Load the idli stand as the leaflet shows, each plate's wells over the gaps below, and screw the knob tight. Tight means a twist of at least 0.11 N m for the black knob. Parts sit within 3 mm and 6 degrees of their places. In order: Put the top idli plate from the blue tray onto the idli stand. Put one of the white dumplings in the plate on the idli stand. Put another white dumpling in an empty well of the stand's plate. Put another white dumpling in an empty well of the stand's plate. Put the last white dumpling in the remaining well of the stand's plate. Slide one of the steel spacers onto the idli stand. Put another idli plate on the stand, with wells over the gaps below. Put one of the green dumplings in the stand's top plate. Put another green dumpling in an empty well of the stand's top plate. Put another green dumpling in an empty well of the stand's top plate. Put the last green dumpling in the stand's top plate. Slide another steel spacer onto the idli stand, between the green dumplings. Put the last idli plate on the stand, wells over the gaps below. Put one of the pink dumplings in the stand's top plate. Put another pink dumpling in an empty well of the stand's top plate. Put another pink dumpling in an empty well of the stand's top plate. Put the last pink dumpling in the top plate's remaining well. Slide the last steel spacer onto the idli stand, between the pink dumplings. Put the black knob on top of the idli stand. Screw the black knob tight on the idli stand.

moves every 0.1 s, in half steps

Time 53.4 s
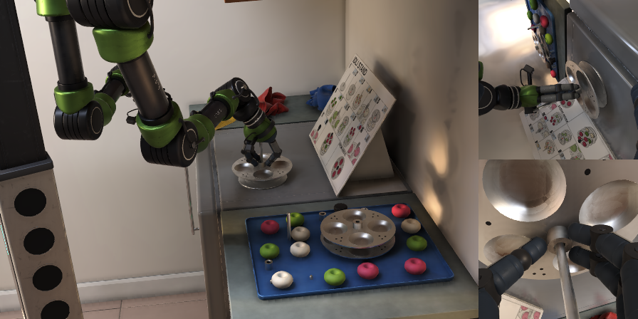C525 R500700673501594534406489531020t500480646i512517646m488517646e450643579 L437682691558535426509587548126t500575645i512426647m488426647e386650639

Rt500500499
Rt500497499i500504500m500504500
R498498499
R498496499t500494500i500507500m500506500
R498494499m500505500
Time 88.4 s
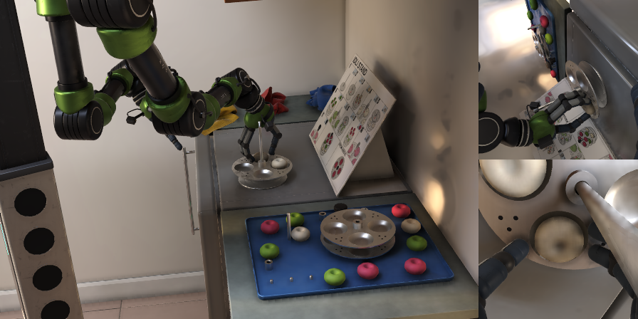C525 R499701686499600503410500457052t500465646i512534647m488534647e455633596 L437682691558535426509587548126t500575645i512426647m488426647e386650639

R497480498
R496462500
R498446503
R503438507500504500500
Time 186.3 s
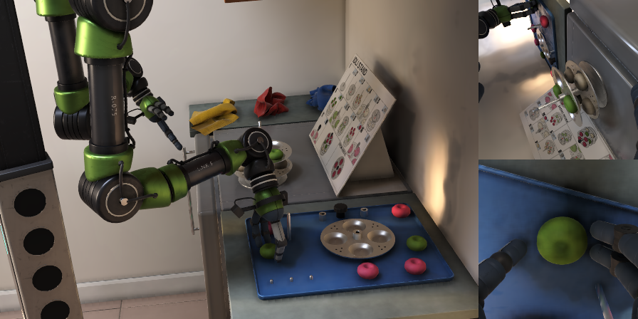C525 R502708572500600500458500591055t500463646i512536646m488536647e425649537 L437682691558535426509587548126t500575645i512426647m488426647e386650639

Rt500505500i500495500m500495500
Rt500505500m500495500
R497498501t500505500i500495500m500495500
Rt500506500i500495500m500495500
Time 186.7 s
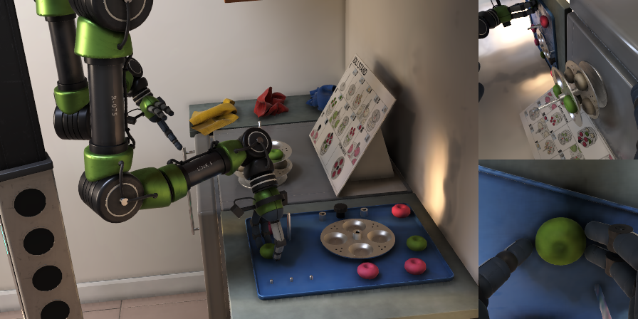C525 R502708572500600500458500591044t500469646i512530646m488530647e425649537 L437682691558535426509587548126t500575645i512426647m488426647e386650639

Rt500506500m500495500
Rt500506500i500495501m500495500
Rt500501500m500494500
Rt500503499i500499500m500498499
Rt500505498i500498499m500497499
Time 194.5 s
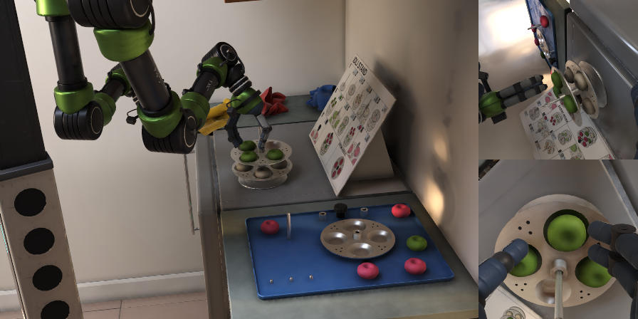C525 R492680660500600500411500545052t500465646i512534647m488534647e450639587 L437682691558535426509587548126t500575645i512426647m488426647e386650639

R535482421500506500500
R545488406500508500500
R555494396500510500500
R562498395500512500500t500499500i500501500
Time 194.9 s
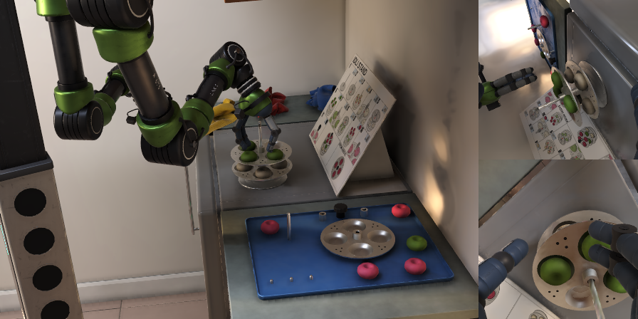C525 R499677647500600500412500548053t500465646i512534647m488534647e451643578 L437682691558535426509587548126t500575645i512426647m488426647e386650639

R572502399499514502500
R580506401500518500500
R587508405500520500500
R593512406500522500500
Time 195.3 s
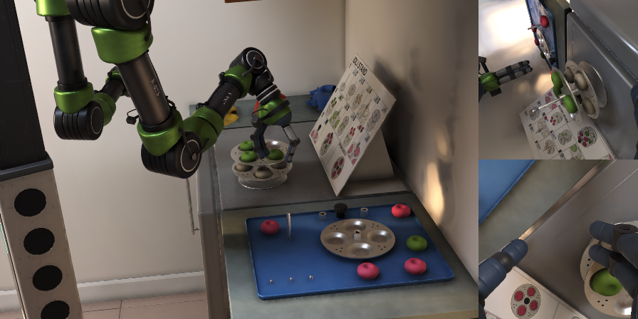C525 R511678632499600501417499556054t500464646i512535647m488534647e452645570 L437682691558535426509587548126t500575645i512426647m488426647e386650639

R598514409500522500500
R603518410498522499500m500501500
R604516411498524499500
R603514413498524499500
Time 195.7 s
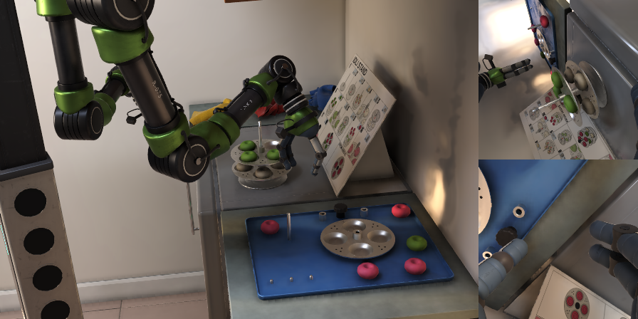C525 R527681618499600501424499565054t500464646i512535647m488535647e457645567 L437682691558535426509587548126t500575645i512426647m488426647e386650639

R605512414501524498500
R604512415501524498500
R607512415499524497500
R605514414498524499500
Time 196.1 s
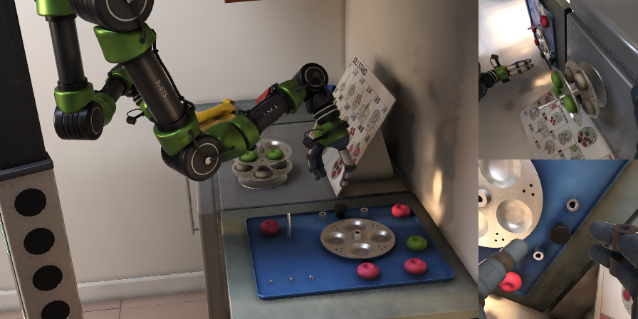C525 R543683605499600501433499575054t500464646i512535647m488535647e464643566 L437682691558535426509587548126t500575645i512426647m488426647e386650639

R605516414498524499500
R603518413499524497500t500499500i500501500
R602516414501524498500
R602516414501524498500
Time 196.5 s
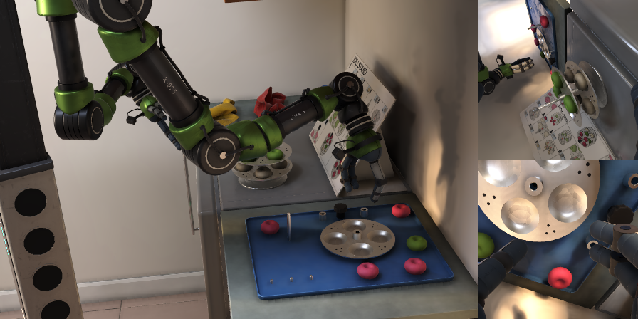C525 R560686592499600501444499583055t500463646i512535647m488535647e474640565 L437682691558535426509587548126t500575645i512426647m488426647e386650639

R599516417501522498500
R596516417498522499500
R589518425498520499500
R579522433498518499500
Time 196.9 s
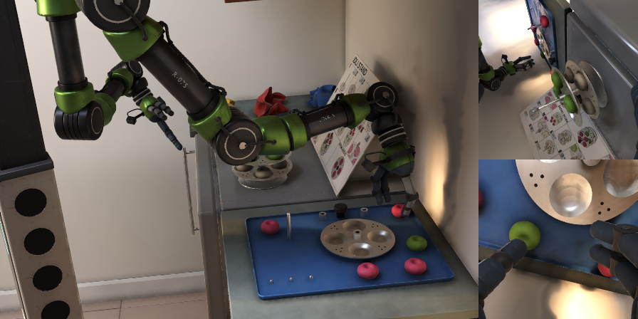C525 R575689579499600501454499589055t500463646i512536647m488535647e487633564 L437682691558535426509587548126t500575645i512426647m488426647e386650639

R564526447499516497500
R548530459499512497500
R530536473
R515542486501504498500
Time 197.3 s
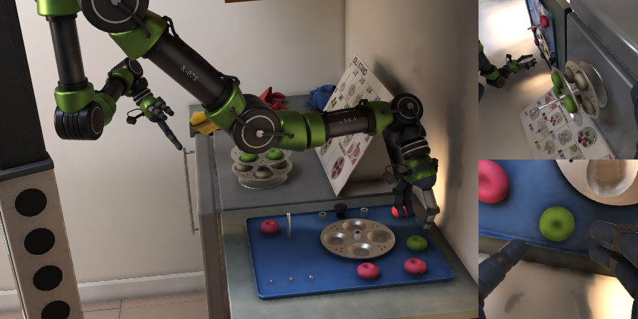C525 R584694572500600500461500592055t500463646i512536647m488535647e495627563 L437682691558535426509587548126t500575645i512426647m488426647e386650639

R506546494
R501548498
R500548500
R497548501
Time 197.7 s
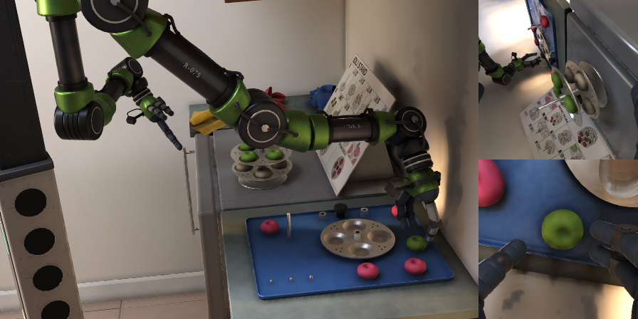C525 R585701572500600501461499592055t500463646i512536647m488535647e498625563 L437682691558535426509587548126t500575645i512426647m488426647e386650639

R497540501
R497532501
hold
hold
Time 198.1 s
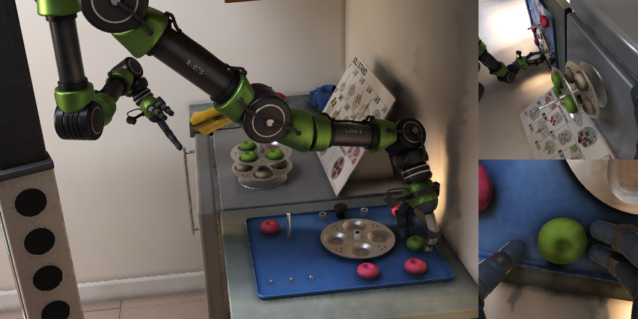C525 R585707572500600501461499592055t500463646i512536647m488535647e500623564 L437682691558535426509587548126t500575645i512426647m488426647e386650639

hold
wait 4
R496498500
hold
hold
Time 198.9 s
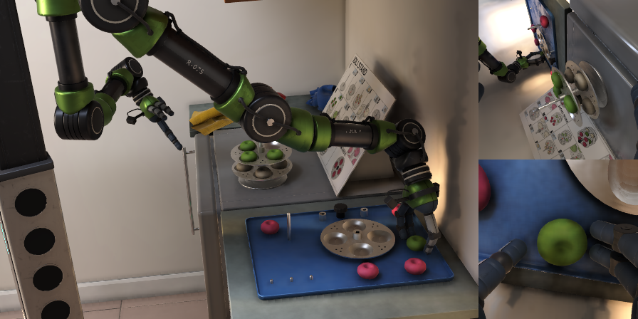C525 R585708572500600501461499592055t500463646i512536647m488535647e500623564 L437682691558535426509587548126t500575645i512426647m488426647e386650639

R497498501
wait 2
R498498499
Rt500504500i500496500m500495500
R498498499t500505500i500495500
R500498500t500505500i500495500m500495500
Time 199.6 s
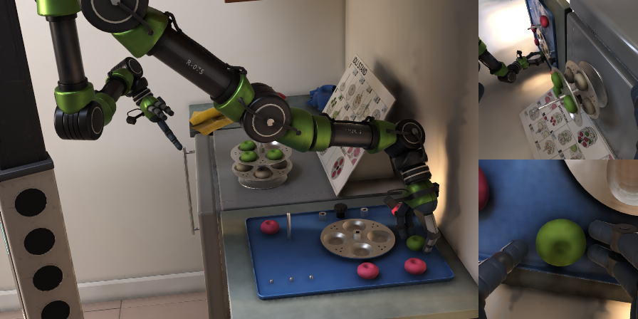C525 R585708572500600501461499592050t500466646i512533647m488532647e500623564 L437682691558535426509587548126t500575645i512426647m488426647e386650639

Rt500505500i500495500m500494500
Rt500506500i500495500m500494500
Rt500506500i500495500m500494500
Rt500506500i500495500m500494500
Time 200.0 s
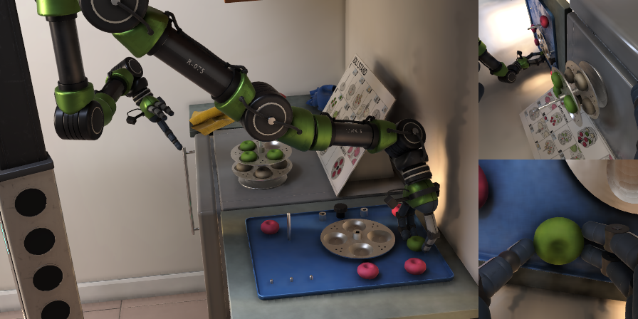C525 R586708572500600501461499592039t500471646i512528647m488527647e501622565 L437682691558535426509587548126t500575645i512426647m488426647e386650639

Rt500500499i500495500m500499500
Rt500503499i500499500m500497499
Rt500506498i500497499m500495498
Ri500498499
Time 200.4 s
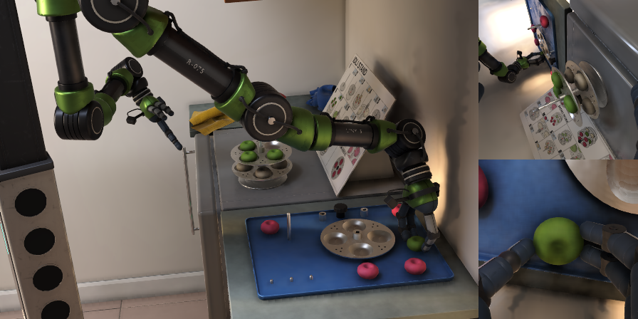C525 R586708572500600501461499592037t500472645i512527647m488526647e501622565 L437682691558535426509587548126t500575645i512426647m488426647e386650639

Rt500505499m500497499
R496490500m500496499
R495480501
R495462501
R492448502
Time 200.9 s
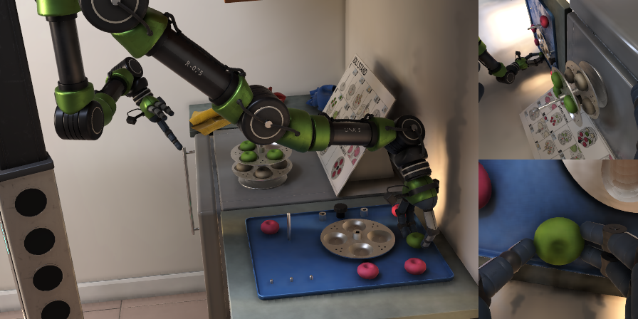C525 R585705572500600501461499592038t500472645i512527647m488527647e499624564 L437682691558535426509587548126t500575645i512426647m488426647e386650639

R487440506
R480438514500498500500t500505499
R473442530499496502500
R464446548499494502500i500497499
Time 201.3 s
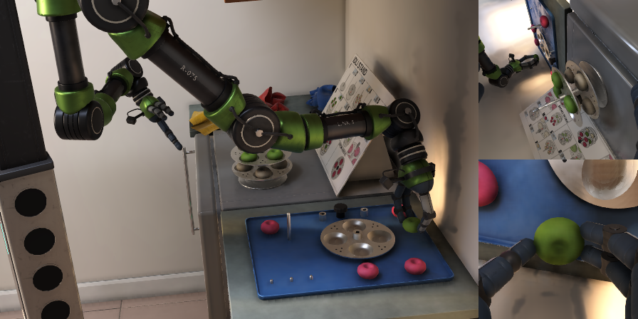C525 R583695575500600501460500592038t500472645i512527647m488527647e494628564 L437682691558535426509587548126t500575645i512426647m488426647e386650639

R454458566499490502500
R447466578500488500500
R439474591500486500500
R433476600500486500500
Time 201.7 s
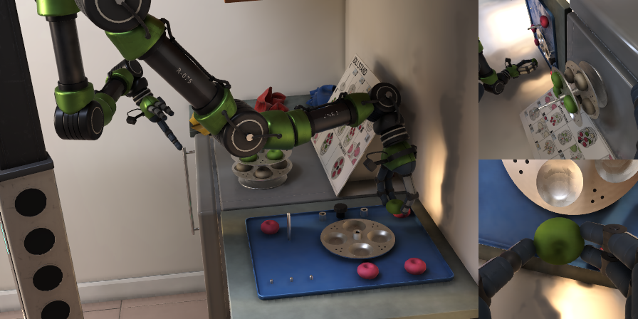C525 R575690588500600500455500589037t500472645i512527646m488527647e488632567 L437682691558535426509587548126t500575645i512426647m488426647e386650639

R429476607500486500500
R430476610500486500500
R429478611500484500500
R428478609502484501500
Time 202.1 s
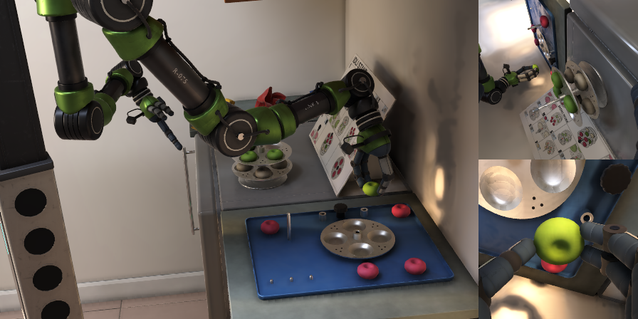C525 R564687605501600500448500585037t500472645i512527646m488527647e482634573 L437682691558535426509587548126t500575645i512426647m488426647e386650639

R428478609502484501500
R427478608502484501500
R427480610500484500500
R426478612500484500500
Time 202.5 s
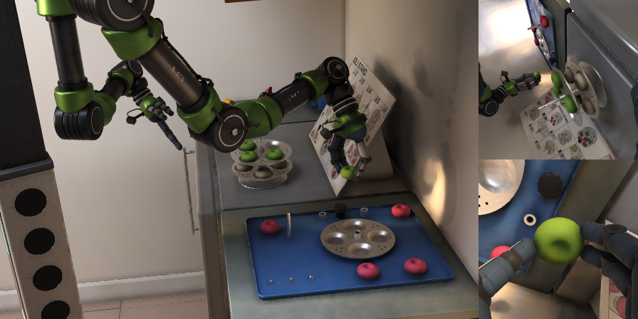C525 R553684622501600500440500580037t500472645i512526646m488527647e477634579 L437682691558535426509587548126t500575645i512426647m488426647e386650639

R425478614500484500500
R424476613501484503500
R424478613501484503500
R427478610501486503500
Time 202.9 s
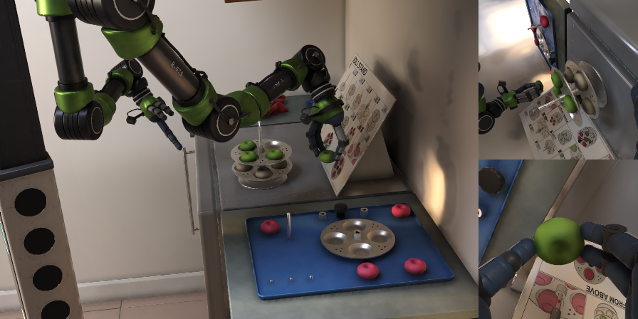C525 R541680640500600500434500575037t500472645i512526646m488527647e474632587 L437682691558535426509587548126t500575645i512426647m488426647e386650639

R429478607500486500500
R431480603500486500500
R435484594500488500500
R439490587502490501500
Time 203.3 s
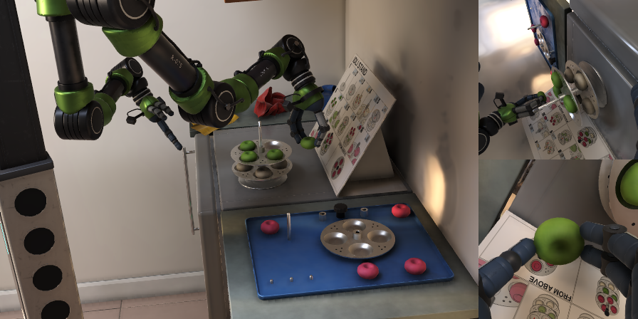C525 R531678657500600499429501570037t500472645i512526646m488527647e471627596 L437682691558535426509587548126t500575645i512426647m488426647e386650639

R441496576502492501500
R443498573502492501500
R443502568
R444506567501494498500
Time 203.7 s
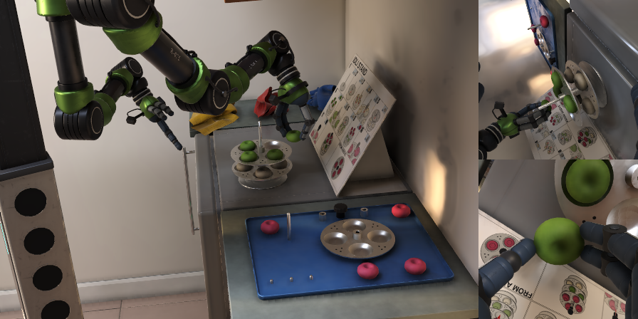C525 R522678668500600500426500567037t500472645i512526646m488527647e469623603 L437682691558535426509587548126t500575645i512426647m488426647e386650639

R440512562
R437516558
R440516553
R447516545
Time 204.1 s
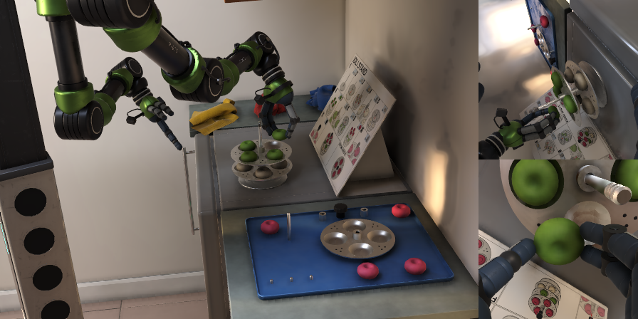C525 R513681678501600500425501566037t500472645i512526646m488527647e465618610 L437682691558535426509587548126t500575645i512426647m488426647e386650639

R461518535
R470524524
R482524515
R491524507
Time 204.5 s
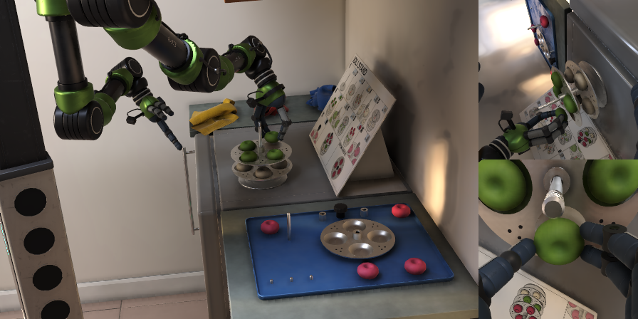C525 R508684682501600500425501566037t500472645i512526646m488527647e464614614 L437682691558535426509587548126t500575645i512426647m488426647e386650639

R497516501
hold
hold
hold
hold
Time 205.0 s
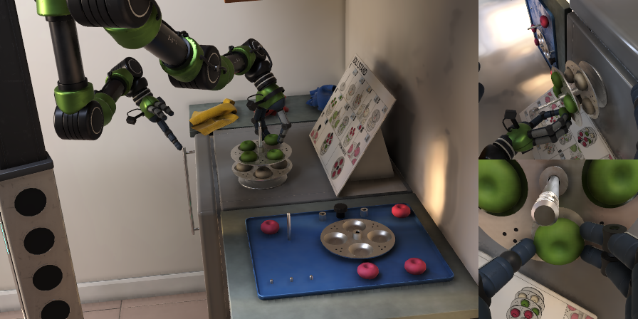C525 R508686683500600500425500566037t500472645i512526646m488527647e464612616 L437682691558535426509587548126t500575645i512426647m488426647e386650639

hold
hold
R500498496
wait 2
R500500496
R498506496
R498510496
R499512497
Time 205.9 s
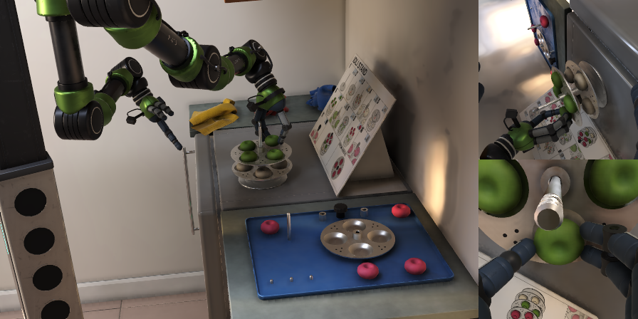C525 R508687682500600500425500566037t500472645i512526646m488527647e464612616 L437682691558535426509587548126t500575645i512426647m488426647e386650639

R499512497
hold
R499504497
hold
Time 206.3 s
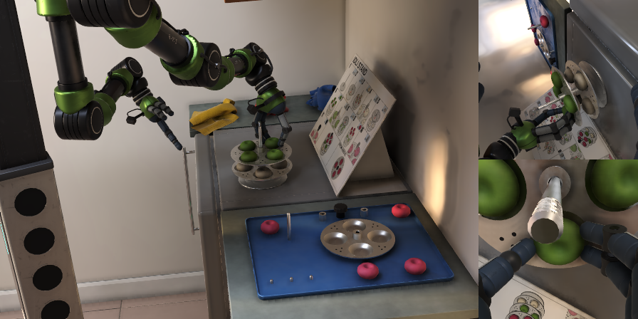C525 R509689683500600500425500566037t500472645i512526646m488527647e465611616 L437682691558535426509587548126t500575645i512426647m488426647e386650639

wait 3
Rt500502500i500498500m500498500
Rt500499500i500499500m500499500
R500498496t500498500i500502500m500502500
Rt500497500i500503500m500503500
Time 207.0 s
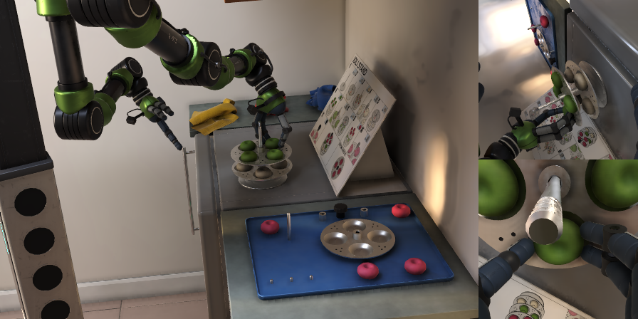C525 R509689683500600500425500566040t500470646i512527647m488528647e465611617 L437682691558535426509587548126t500575645i512426647m488426647e386650639

Rt500497500i500505500m500504500
Rt500495500i500506500m500506500
hold
hold
hold
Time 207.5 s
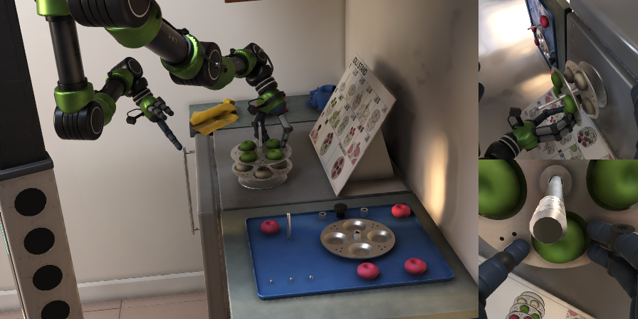C525 R509689683500600500425500566051t500465646i512534646m488534647e465611616 L437682691558535426509587548126t500575645i512426647m488426647e386650639

Ri500501500
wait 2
R499488497
R499478497
R501462498
R504452498499500502500
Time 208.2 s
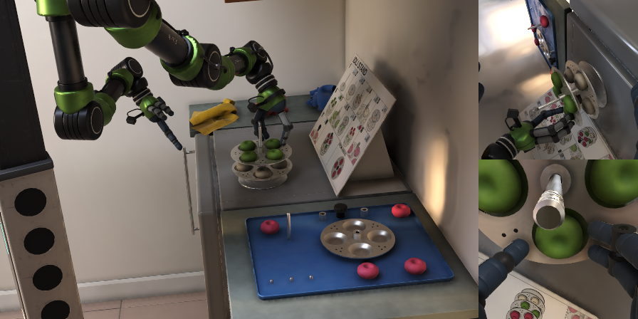C525 R509687683500600500425500566051t500465646i512534646m488534647e464612616 L437682691558535426509587548126t500575645i512426647m488426647e386650639

R508448495
R513452489
R524462475
R537472457500498500500t500501500m500499500
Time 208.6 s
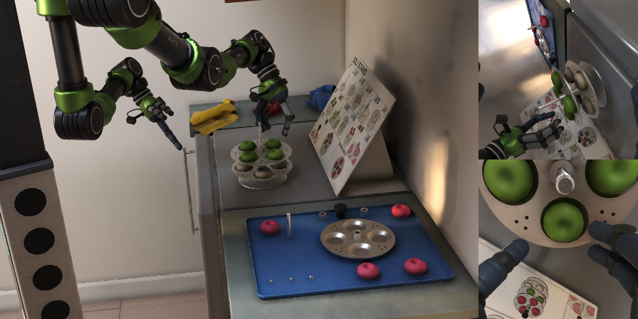C525 R511680682500600500425500566051t500465646i512534646m488534647e465614614 L437682691558535426509587548126t500575645i512426647m488426647e386650639

R551480437500496500500i500499500
R564486424i500499500
R567492412502494501500t500504499i500497499m500497499
R563498402500494500500t500503500i500497500m500496500
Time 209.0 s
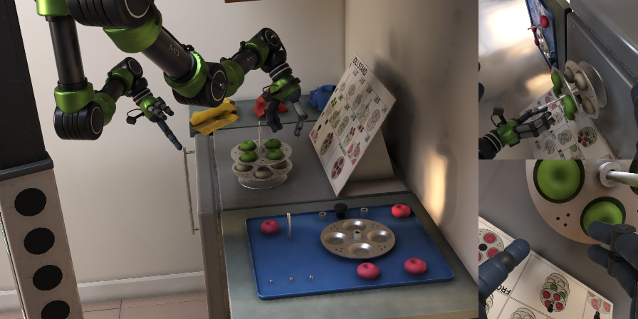C525 R520677672499600500424500565049t500466645i512533646m488533647e467621606 L437682691558535426509587548126t500575645i512426647m488426647e386650639

R553506392500492500500i500498500m500498500
R544512384500490500500t500503500i500498500m500497500
R534520376500488500500t500501500i500499500m500499500
R529524373500488500500t500503499i500498500m500497499
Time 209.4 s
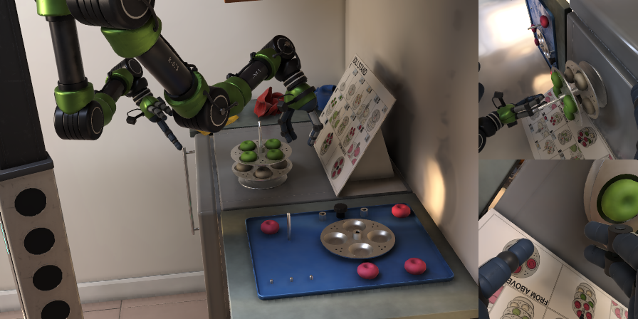C525 R528679655499600500421499561043t500470645i512530646m488530647e467631593 L437682691558535426509587548126t500575645i512426647m488426647e386650639

R524526370500488500500t500503500i500497500m500497500
R524528370500488500500t500504500i500496500m500495500
R525526373498488499500t500504500i500496500
R523526379498488499500t500504500i500496500m500495500
